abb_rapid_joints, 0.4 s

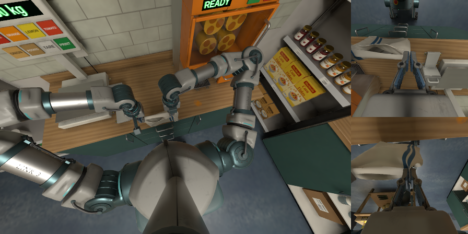R joints 109 30 -85 131 -69 90 -77, 286 -60 253, 0 1 -100, -2 -100 -1, 3. L joints 143 31 -119 134 -54 64 82, 287 96 255, 0 0 -100, 1 100 0, 3. Torso joints 412. Base. Head -16 69. Camera 49 -15 809, 35 -10 -93, -27 -96 0
T_ROB_R: MoveAbsJ [109.0,30.1,-84.5,131.1,-69.1,90.1,-76.8], vmax, fine, tool0;
T_ROB_R: g_MoveTo 3.3;
T_ROB_L: MoveAbsJ [143.5,30.8,-119.2,134.2,-54.4,64.0,82.5], vmax, fine, tool0;
T_ROB_L: g_MoveTo 2.7;
Set_torso [411.5];
Set_base [0.0,0.0,0.0];
Set_head [-15.7,68.8];

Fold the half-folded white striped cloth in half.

T_ROB_R: MoveAbsJ [102.5,30.1,-92.6,129.8,-80.3,86.1,-80.3], vmax, fine, tool0;
T_ROB_R: g_MoveTo 2.7;
T_ROB_L: MoveAbsJ [136.1,26.7,-126.6,133.4,-65.1,56.1,86.2], vmax, fine, tool0;
T_ROB_L: g_MoveTo 5.2;
Set_base [-0.1,-0.1,0.0];
